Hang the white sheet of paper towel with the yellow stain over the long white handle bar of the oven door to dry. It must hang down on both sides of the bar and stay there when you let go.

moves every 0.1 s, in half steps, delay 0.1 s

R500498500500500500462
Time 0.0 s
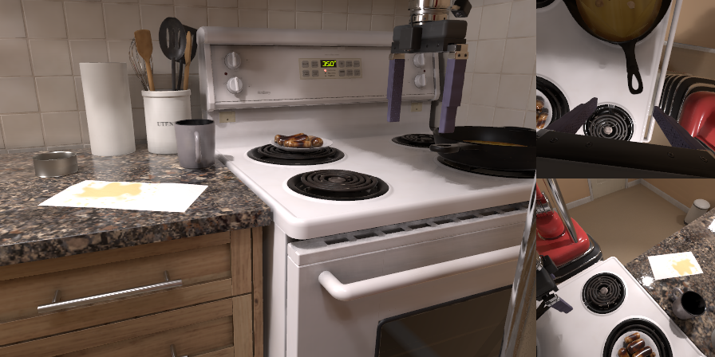C517 R569534428500600500536500407128

R489498502500498500500
R474502510500494500500
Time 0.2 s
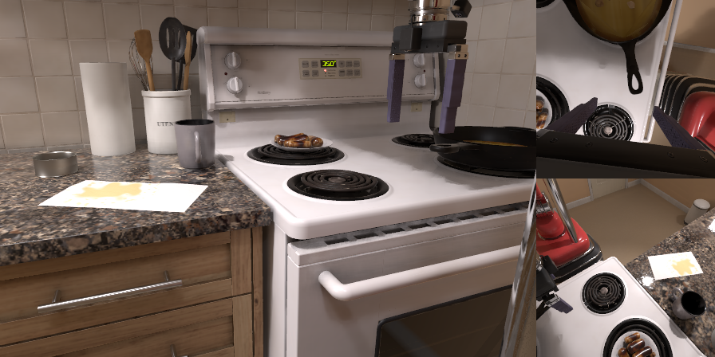C517 R568534428500600500536500407128

R450506518502488498500
R428510529502482498500
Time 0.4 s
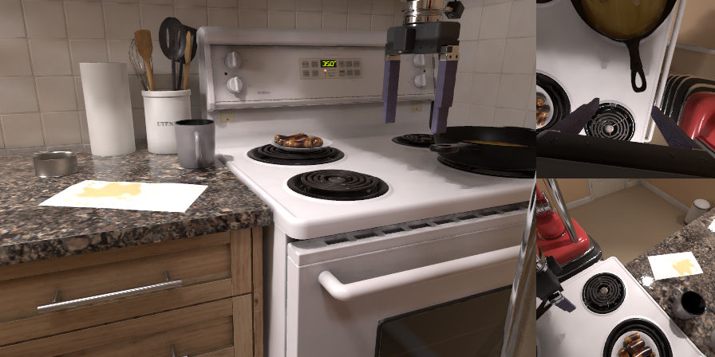C517 R564535429500600501540500408111

R411512536504476499500
R402514543505474497500
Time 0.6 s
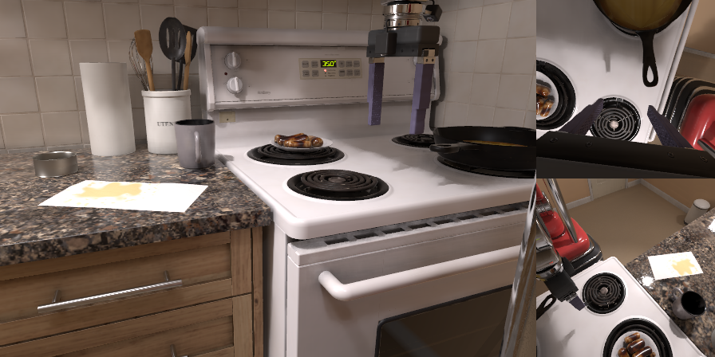C517 R557536432501600501545501411097

R394512541505474497500
R391514537504474499500
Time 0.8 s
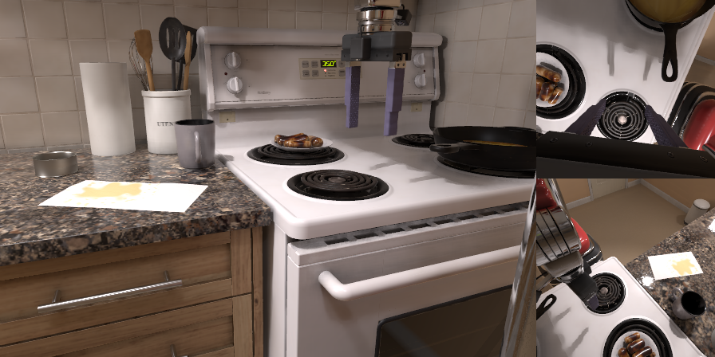C517 R547537437502600503554501416090

R391514525504474499500
R388514514504474499500
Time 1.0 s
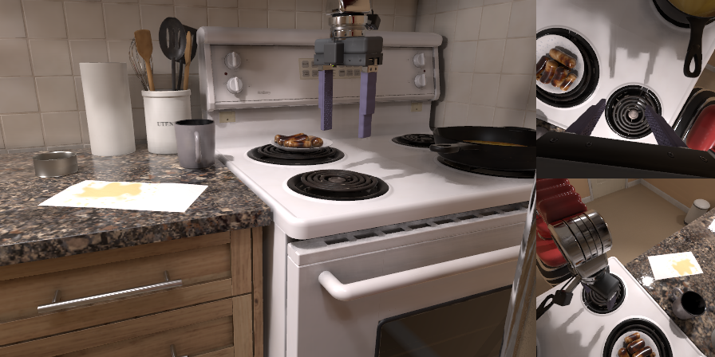C517 R535539440503600504561502421090

R387514500504472499500
R388514490504472499500
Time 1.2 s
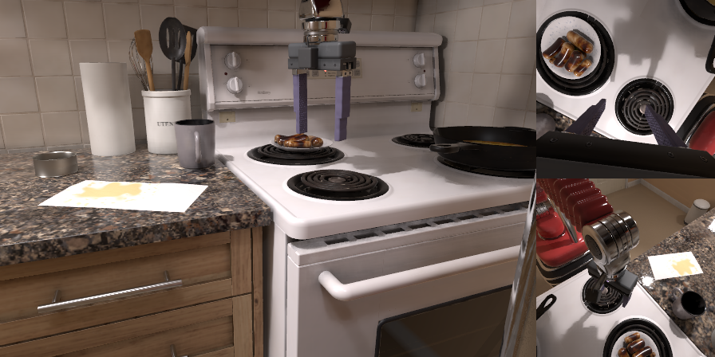C517 R523541441503600506569502427090

R390512480504474499500
R391512474504474499500
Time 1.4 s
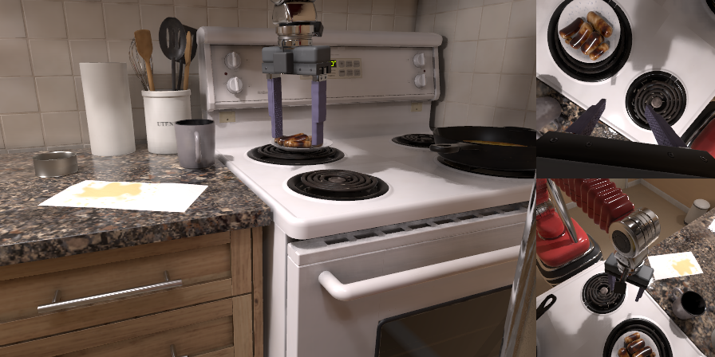C517 R512543440504600507576502435090

R392512468504474499500
R390510466504472499500
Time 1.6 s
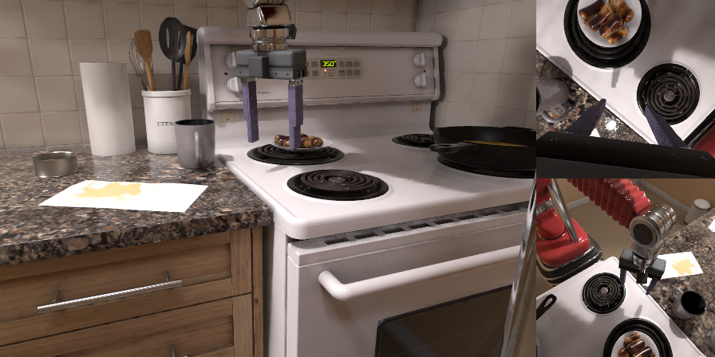C517 R500544437504600509582502442090

R390510464504472499500
R393510462504474499500
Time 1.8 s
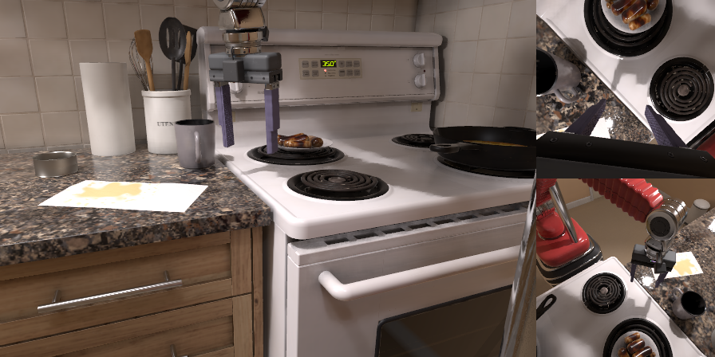C517 R486546432504599511588502453090

R393510462502474498500
R393510462502474498500
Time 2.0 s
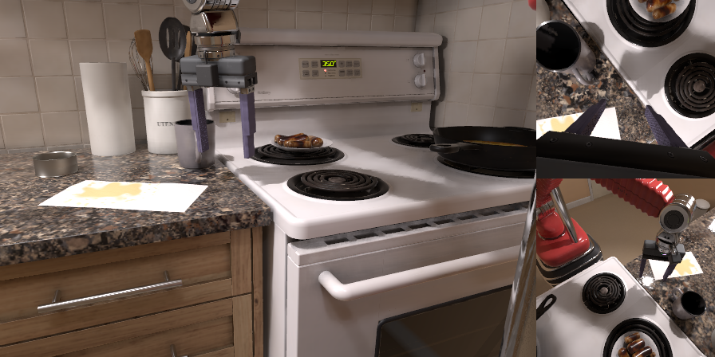C517 R474547428504599513592501461090

R393512462504472499500
R393512460504472499500
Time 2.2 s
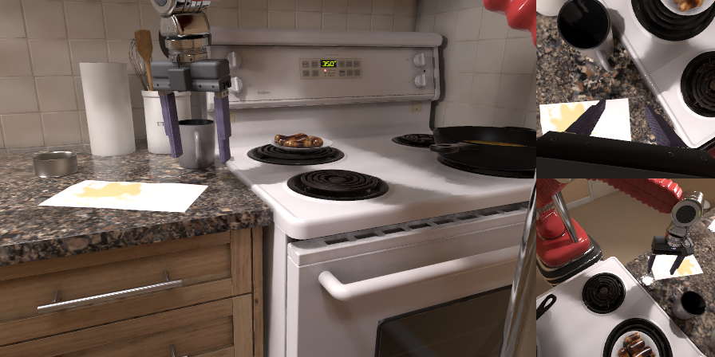C517 R466548425504599514595501468090

R399512463504474499500
R408514469502478498500
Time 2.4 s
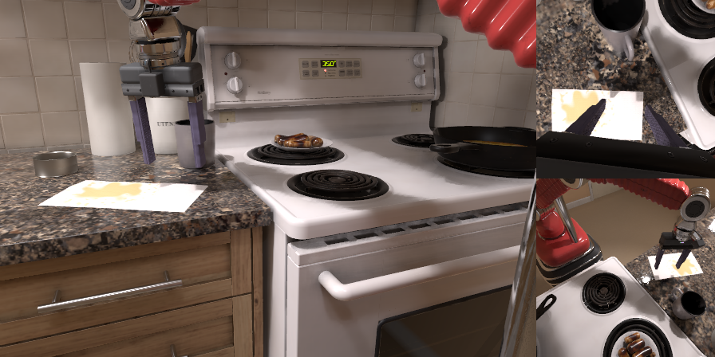C517 R452550420503599516598500480090

R429512476502484500500
R450510484
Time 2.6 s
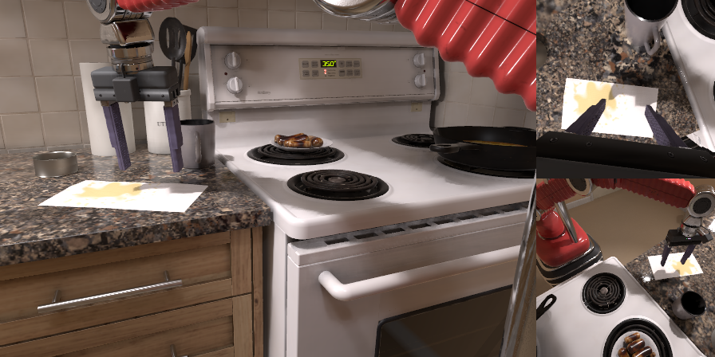C517 R446552418503599517599500486090

R473502492
R488502496500500500500
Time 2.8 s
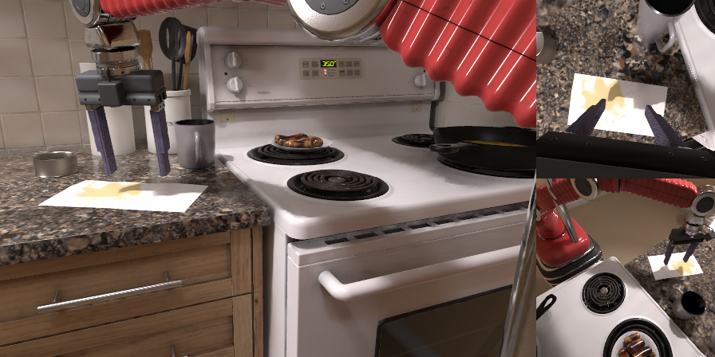C517 R441553416502598517599500487090

hold
R500498500
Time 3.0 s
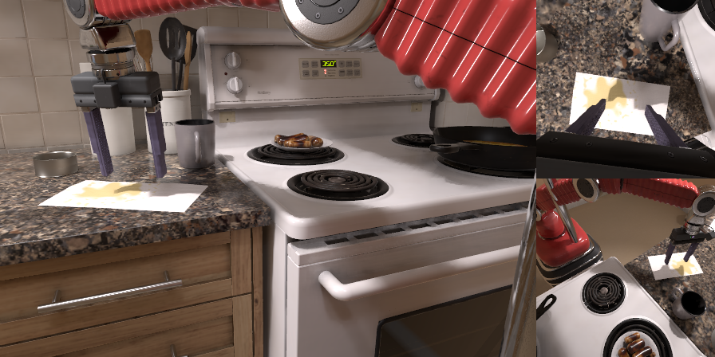C517 R441553416502598517599500487090

hold
hold
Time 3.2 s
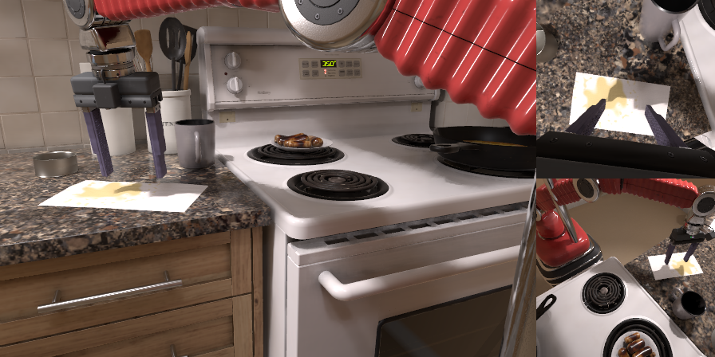C517 R441553416502598517599500487090

hold
R500494500
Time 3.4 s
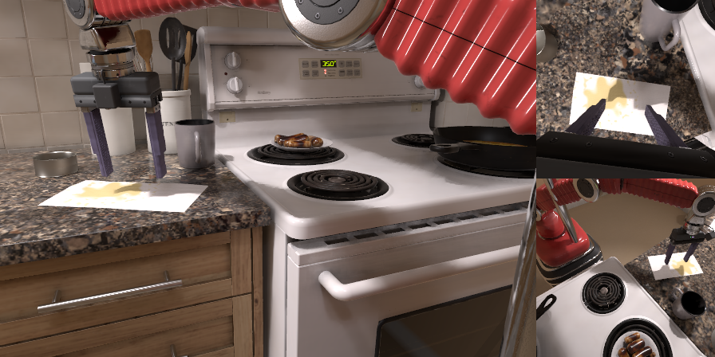C517 R441553416502598517599500487090

hold
R500494500
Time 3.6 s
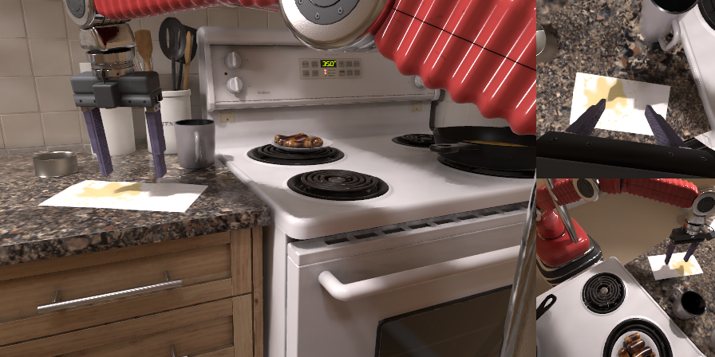C517 R440553416502598517599500487090

hold
hold
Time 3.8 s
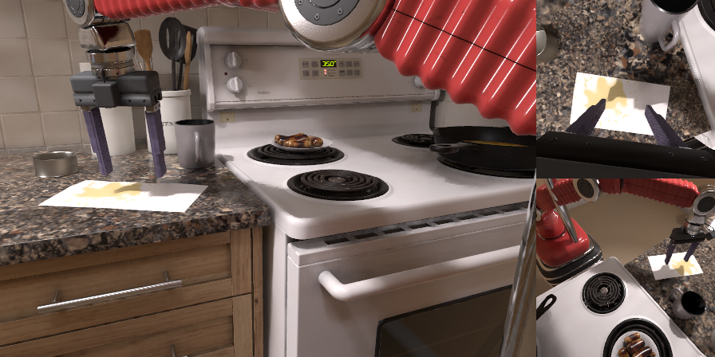C517 R440552416502598517599500487090

R500510500
R500524500
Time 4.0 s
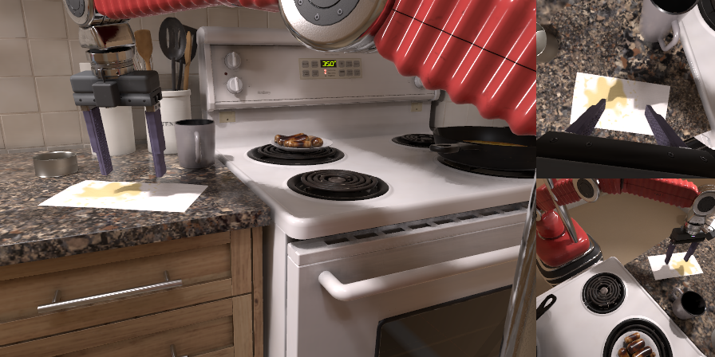C517 R440553416502598517599500487090

R500532500
R500532500
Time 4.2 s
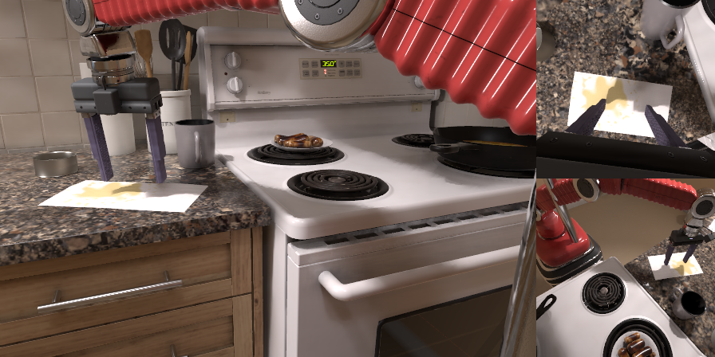C517 R440556416502598517599500487090

R498528500
R498520500
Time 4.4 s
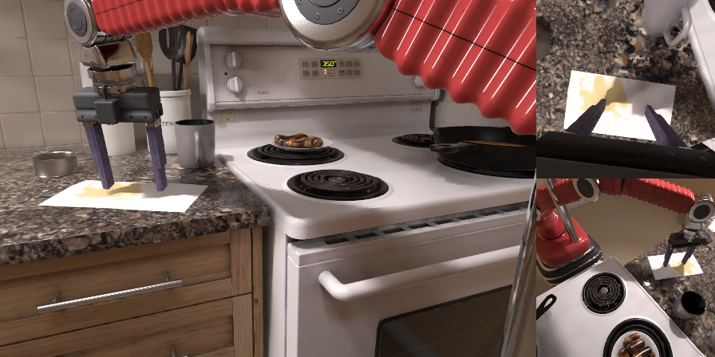C517 R440560416502598517599500487090

R500508500
hold
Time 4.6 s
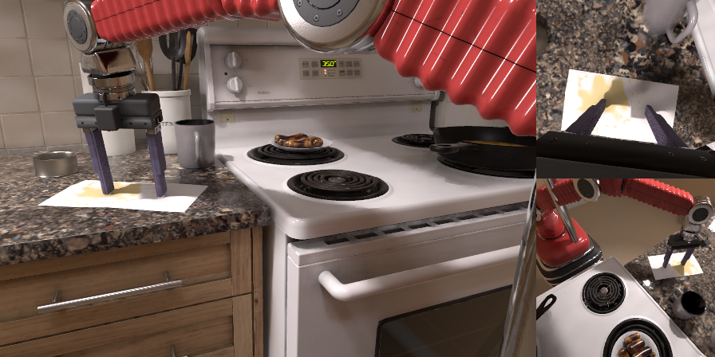C517 R440561416502598517599500487090

hold
R500502500500500500490
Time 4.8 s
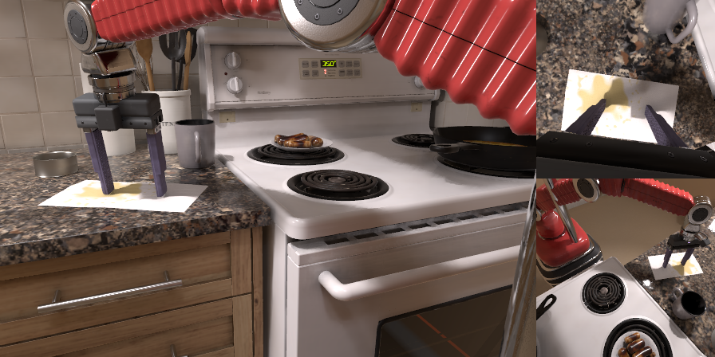C517 R440561416502598517599500487090

R500502500500500500490
R500502500500500500490
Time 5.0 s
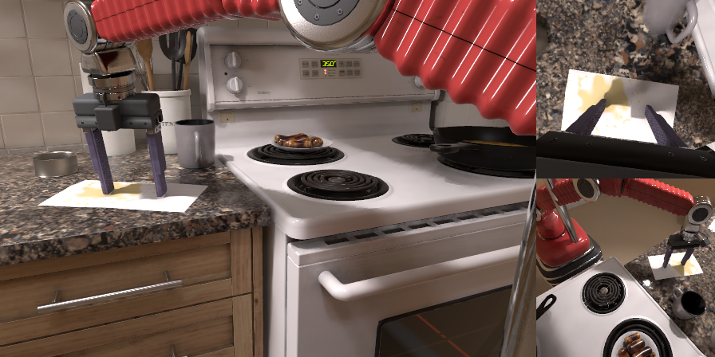C517 R440561416502598517599500487090

hold
R502502500500500500490
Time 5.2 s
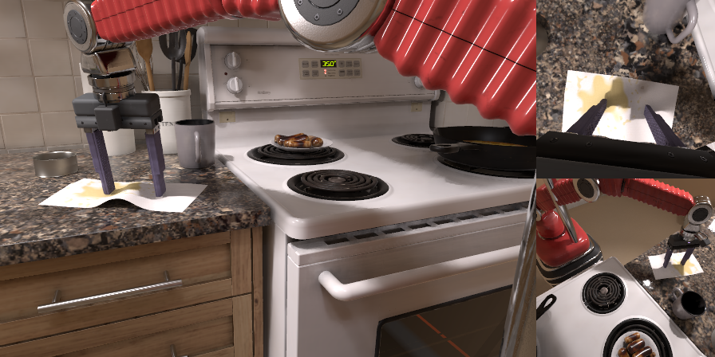C517 R440561416502598517599500487082

R502502500500502500490
R500502500500502500490
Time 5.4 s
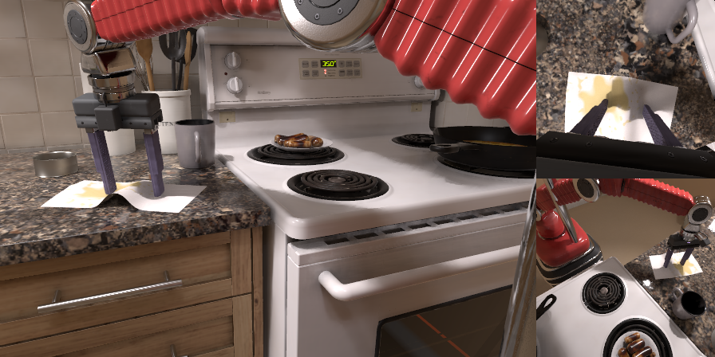C517 R440561416502598517599500487080

R500502500500500500490
R500502500500500500490
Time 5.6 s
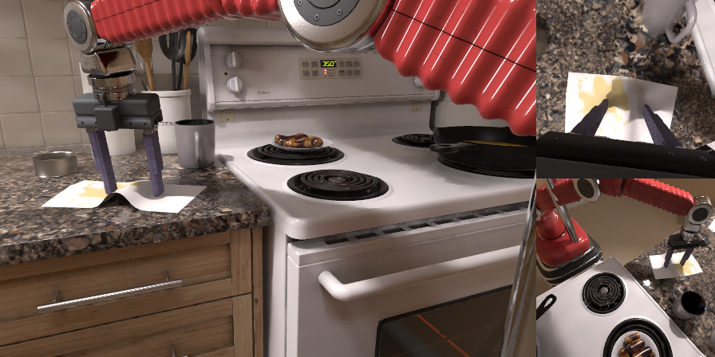C517 R440561416502598517599500487075

R502502500500500500490
R502502500500500500490
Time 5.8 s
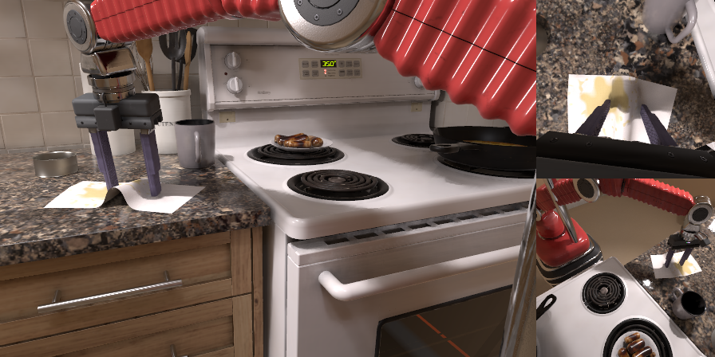C517 R440561416502598518599500487065

R500502500500500500490
R500502500498500500490
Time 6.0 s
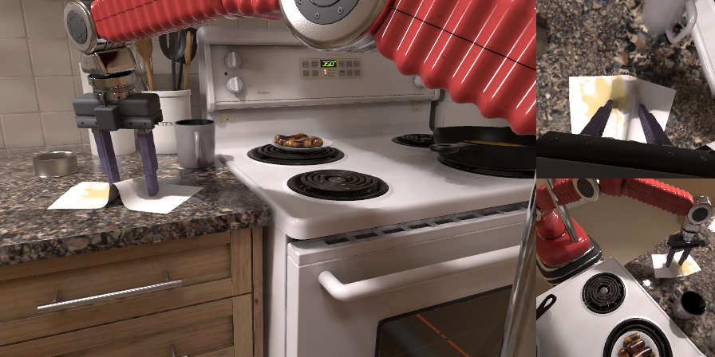C517 R440561416502598518599500487056

R500502500498500500490
R502502500500500500490
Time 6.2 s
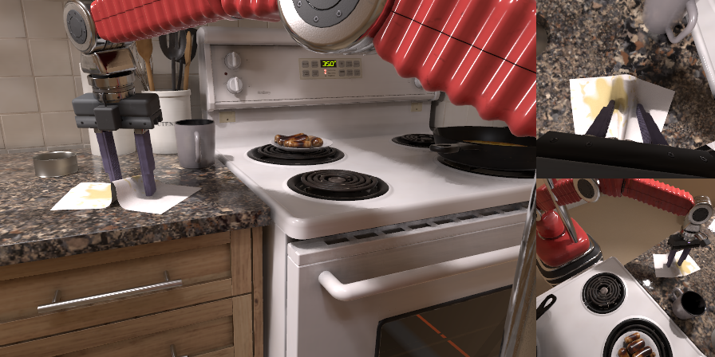C517 R440561416502599517599500487046

R502502500500500500494
hold
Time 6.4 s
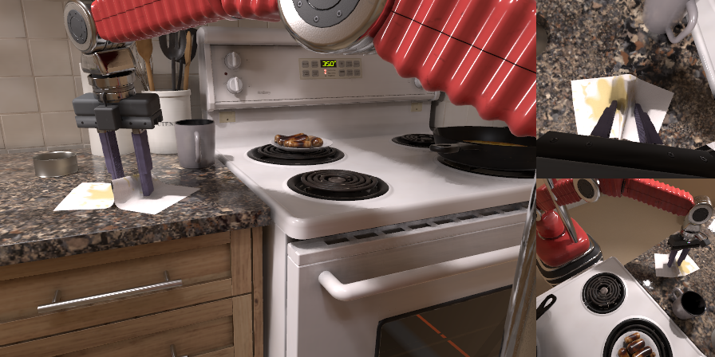C517 R440561416502598517599500487036

R500502500500500500497
hold
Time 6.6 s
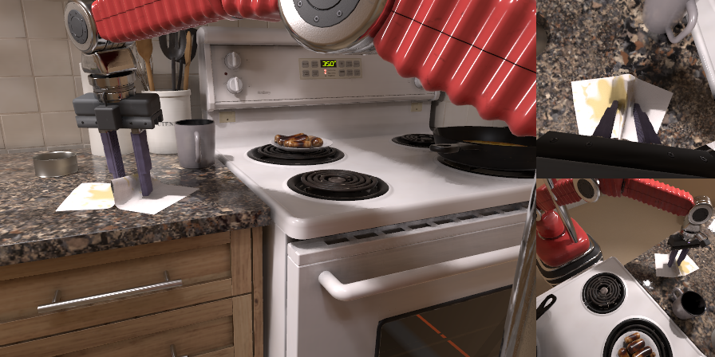C517 R440561416502599517599500487033

hold
R500492500
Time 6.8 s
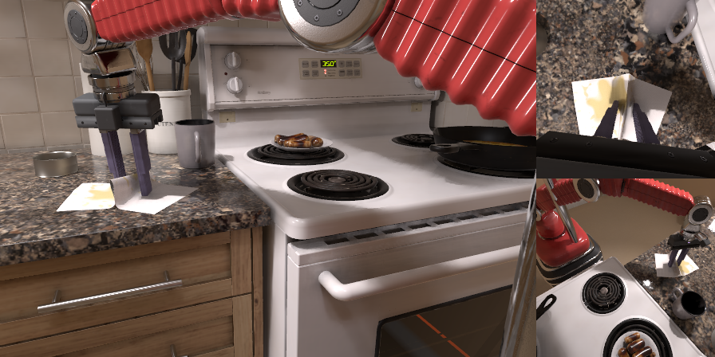C517 R440561416502599517599500487033

R502478500
R502466500
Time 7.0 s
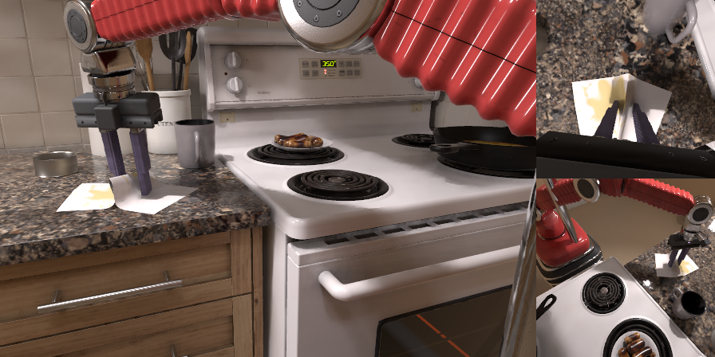C517 R440561416502599517599500487033

R500466500500500500505
R500476500
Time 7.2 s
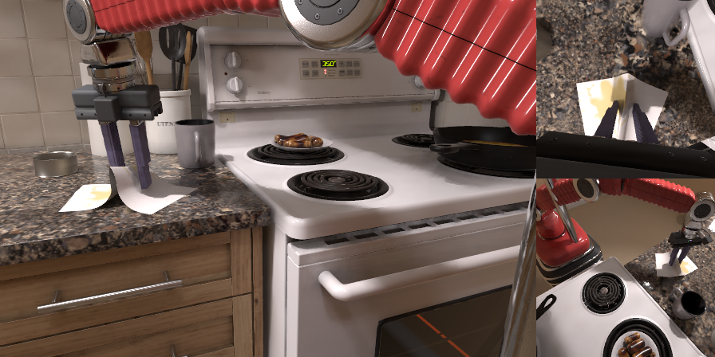C517 R440556416502599517599500487033

hold
hold
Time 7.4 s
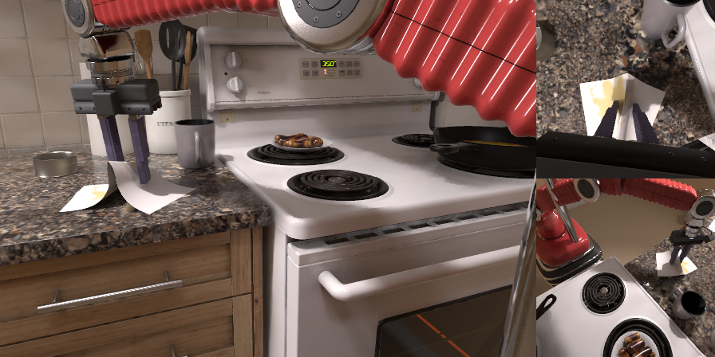C517 R440555416502599517599500487038

R500496500500500500497
hold
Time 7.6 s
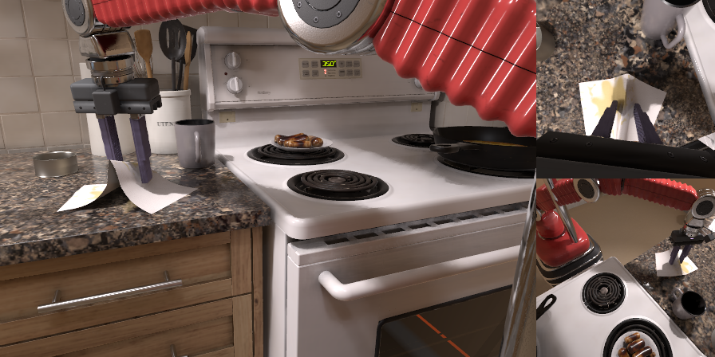C517 R440555416502599517599500487038

hold
hold
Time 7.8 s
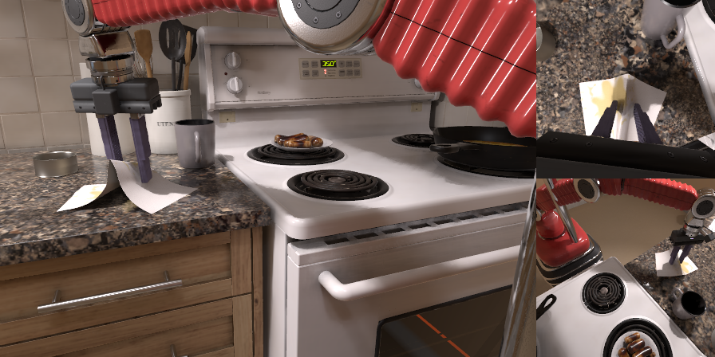C517 R440555416502599517599500487038

hold
hold
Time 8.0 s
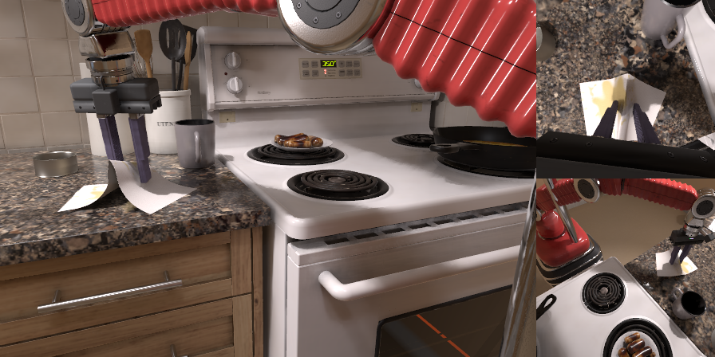C517 R440555416502599517599500487035

hold
R502496500500500500490
